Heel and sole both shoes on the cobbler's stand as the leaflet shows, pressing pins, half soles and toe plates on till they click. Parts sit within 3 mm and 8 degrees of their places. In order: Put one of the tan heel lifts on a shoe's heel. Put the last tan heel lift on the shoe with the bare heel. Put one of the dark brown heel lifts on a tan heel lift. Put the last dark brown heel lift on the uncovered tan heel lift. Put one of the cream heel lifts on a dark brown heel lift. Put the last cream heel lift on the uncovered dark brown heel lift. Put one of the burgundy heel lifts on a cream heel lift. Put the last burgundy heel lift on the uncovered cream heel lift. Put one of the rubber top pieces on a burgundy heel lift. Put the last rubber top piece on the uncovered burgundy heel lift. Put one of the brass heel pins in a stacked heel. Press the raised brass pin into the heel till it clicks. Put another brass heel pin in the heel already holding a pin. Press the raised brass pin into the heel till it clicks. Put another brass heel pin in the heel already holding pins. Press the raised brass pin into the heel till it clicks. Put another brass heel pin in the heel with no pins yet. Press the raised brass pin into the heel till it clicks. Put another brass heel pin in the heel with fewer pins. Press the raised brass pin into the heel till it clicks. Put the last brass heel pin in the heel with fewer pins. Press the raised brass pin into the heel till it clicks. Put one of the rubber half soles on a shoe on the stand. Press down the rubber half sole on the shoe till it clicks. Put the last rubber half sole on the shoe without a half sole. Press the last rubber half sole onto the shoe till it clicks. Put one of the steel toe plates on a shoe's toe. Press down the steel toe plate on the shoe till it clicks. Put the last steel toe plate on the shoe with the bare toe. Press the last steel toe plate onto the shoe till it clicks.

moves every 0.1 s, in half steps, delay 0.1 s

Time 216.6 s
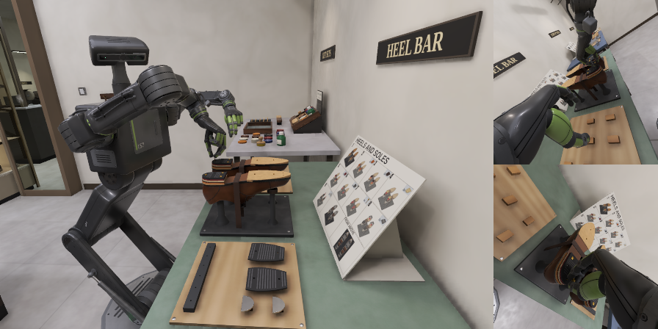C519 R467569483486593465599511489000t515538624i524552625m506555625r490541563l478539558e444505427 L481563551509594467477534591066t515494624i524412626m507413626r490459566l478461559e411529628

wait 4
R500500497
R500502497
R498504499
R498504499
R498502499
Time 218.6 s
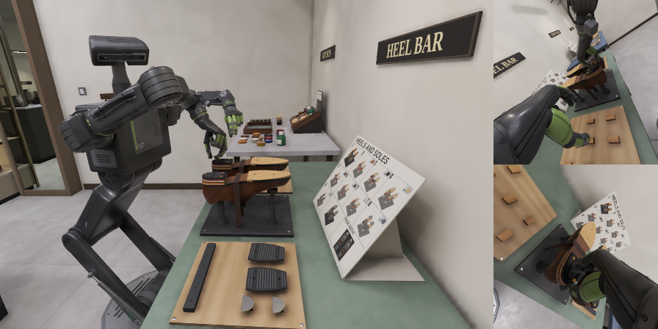C519 R468570483486593465599511489010t515534624i524559625m506560625r491541564l478539558e444506427 L481563551509594467477534591066t515494624i524412626m507413626r490459566l478461559e411529628

Rr500499501l501500501
hold
R498496499m500501501
R498492499
R498488499
R497482495504500498500
R494476492508500494500
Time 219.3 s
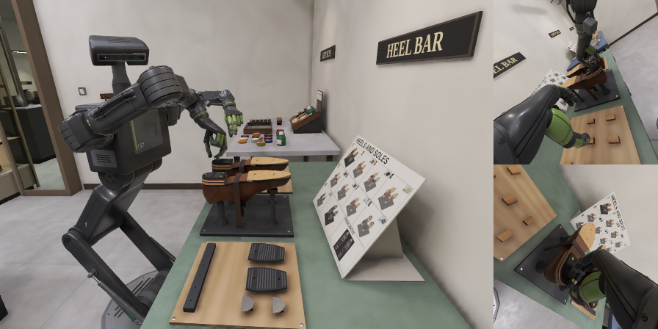C519 R468569483486593465599511489011t515534624i524560625m506561626r491540566l479539559e444505427 L481563551509594467477534591066t515494624i524412626m507413626r490459566l478461559e411529628

R489478488515500489500
R483488483523498482500
R483496483521500484500
R489498491512500492500
hold
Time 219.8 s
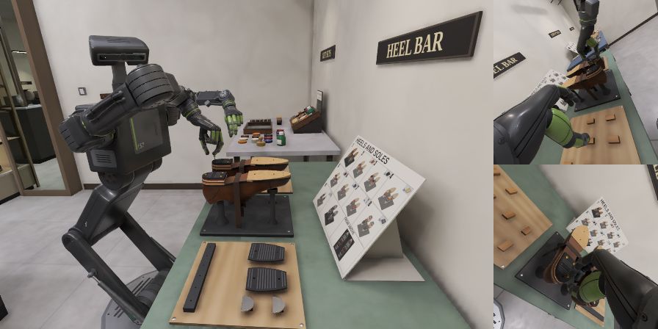C519 R465565481498598480600500491011t515534624i524560625m506561626r491540566l479539559e440505416 L481563550509594467477534591066t515494624i524412626m507413626r490459566l478461559e411529628

hold
hold
hold
R498498496
R498498496
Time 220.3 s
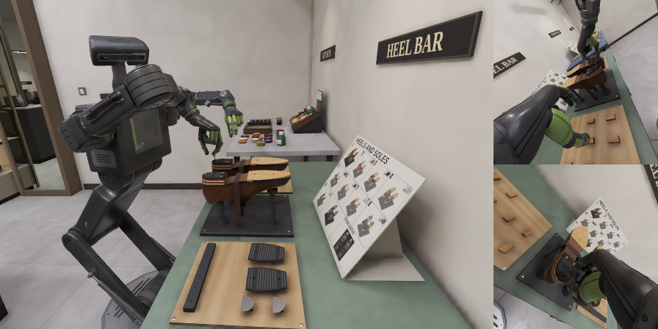C519 R465565481498598480600501491011t515534624i524560625m506561626r491540566l479539559e440505417 L481563551509594467476534591066t515494624i524412626m507413626r490459566l478461559e411529628

R498498496
hold
hold
R497502500
R497506500
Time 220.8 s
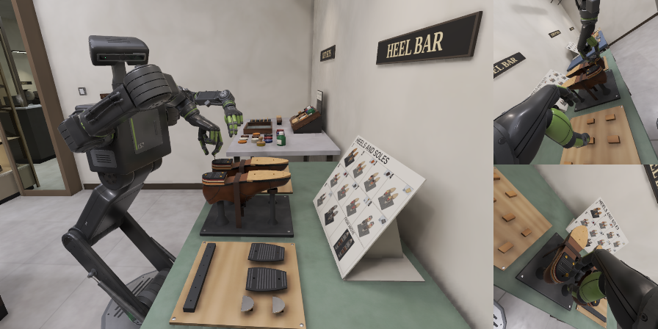C519 R465565481498598480600501491011t515534624i524560625m506561626r491540566l479539559e440505416 L481563551509594467477534591066t515494624i524412626m507413626r490459566l478461559e411529628

R498510499
R500512497
R498514499i500501501
R498516499
R500516497
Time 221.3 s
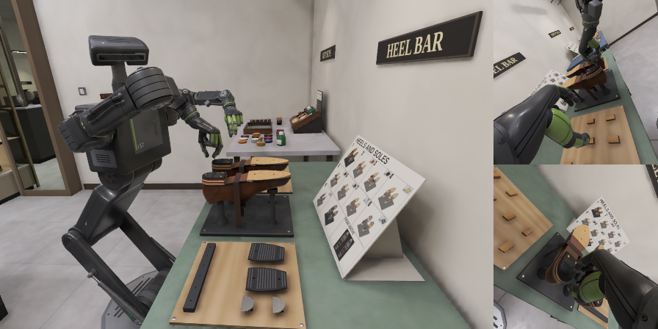C519 R465568481498598481600500491011t515534624i523558625m506561626r491540566l479539559e441507417 L481563551509594467477534591066t515494624i524412626m507413626r490459566l478461559e411529628

R497516497i500503501e503502503
R497520497e503502505
R495524496i501505502
R495524496
R496520499i501505502
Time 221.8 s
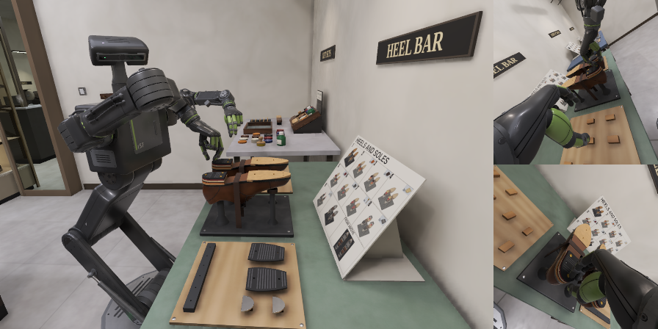C519 R465570481499598481600499491011t515534624i523558625m506561626r491540566l479539559e441507417 L481563551509594467477534591066t515494624i524412626m507413626r490459566l478461559e411529628

R494520498i502506502
Ri502507502
hold
Ri502508503
R495516496t500493501i502515503m500506500
R495500496t500481500i503530501m500518499
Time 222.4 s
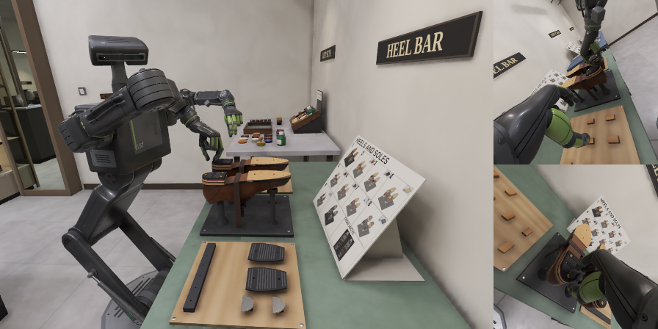C519 R465571481499598481600499490013t515532624i523558625m506562626r491540566l479539559e441507417 L481563551509594467477534591066t515494624i524412626m507413626r490459566l478461559e411529628

R498486493t500471500i504543499m500524500
R511480478t500469500i501549494m500528501
R522480458501502498500i498517498m500521500
R534486434504502498500i497498501
R543492414i499490503
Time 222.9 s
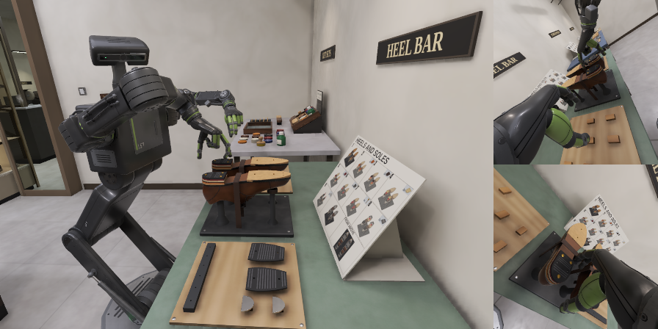C519 R470567473498598482599500490090t515495625i524604624m506597626r491540566l479539559e437507408 L481563551509594467476534591066t515494624i524412626m507413626r490459566l478461559e411529628

R549496400503502500500
R552496400504502498500e448520425
R551496402504502498500i500499500e447520432
R551496402504502498500e451522443
R551496402
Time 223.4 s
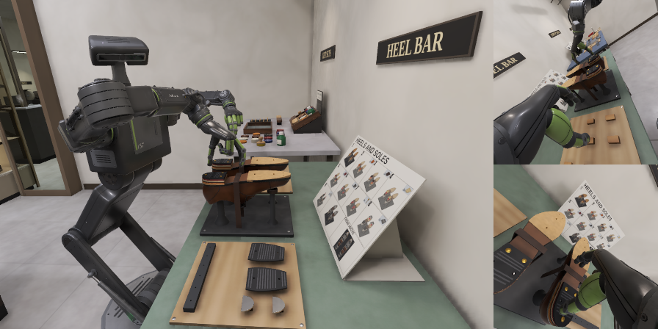C519 R482566449498599485599500489088t515495625i524598625m506598625r491540566l479539559e426512391 L481563551509594467477534591066t515494624i524412626m507413626r490459566l478461559e411529628

R554496401504502498500
R554500401
R551504402504502498500
R548524408504502498500
R544546417505504497500e487532484
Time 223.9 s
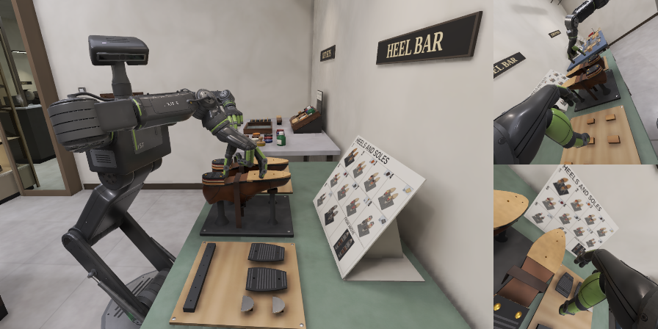C519 R499568420498599489599500487088t515495625i524598625m506598625r491540566l479539559e415521380 L481563551509594467476534591066t515494624i524412626m507413626r490459566l478461559e411529628

R534570432505504497500e490536487
R526586444505504497500e492542488
R521596453505502497500
R520596457507502498500
R518594460507504498500
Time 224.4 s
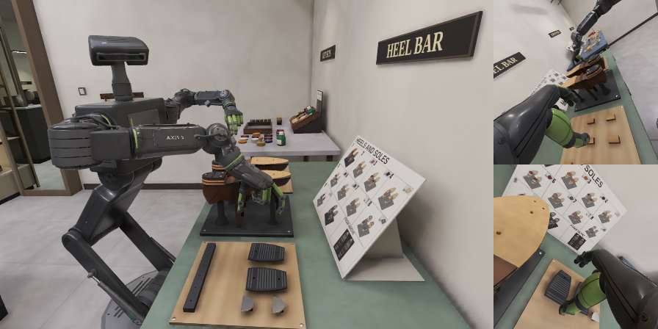C519 R507592405499600495599500484088t515495625i524598625m506598625r491540566l479539559e414533377 L481563551509594467476534591066t515494624i524412626m507413626r490459566l478461559e411529628

R515588466505504497500
R508570481e509530505
R504550493
R501530498501500498500
R498520499
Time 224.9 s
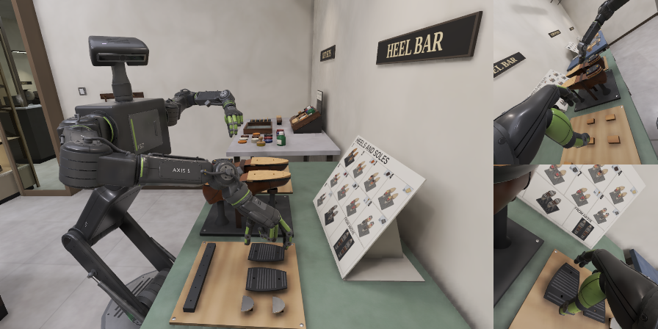C519 R509608400500600497598499483088t515495625i524598625m506598625r491540566l479539559e416540378 L481563550509594467476534591066t515494624i524412626m507413626r490459566l478461559e411529628

hold
hold
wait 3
R499498502
hold
hold
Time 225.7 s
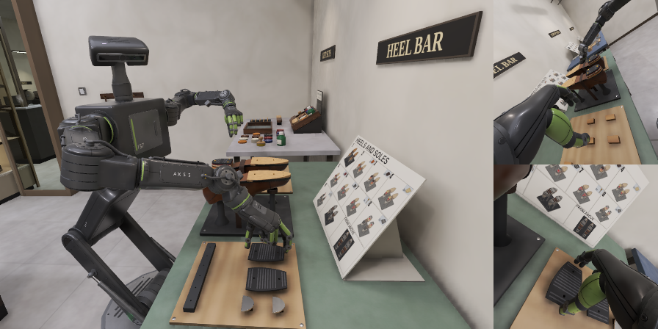C519 R510610400501600498598499482088t515495625i524598625m506598625r491540566l479539559e416542378 L481563550509594467476534591066t515494624i524412626m507413626r490459566l478461559e411529628

R497498500
hold
Rt500495499i500505500m500506500
Rt500493498i500508499m500508500
hold
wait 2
